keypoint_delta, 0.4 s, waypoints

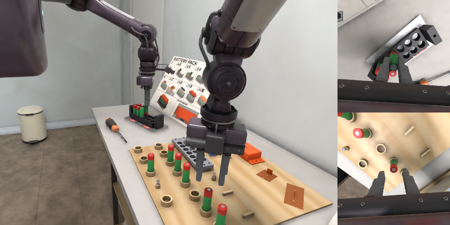R 102 284 403, 0 100 0, 97 0 -26, 36. L -81 295 946, 0 100 0, 0 0 -100, 17. Base. Camera 389, 2 34 94, 100 -5 0

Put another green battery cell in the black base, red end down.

R500500500 L501511500499499516499499482 B500500500
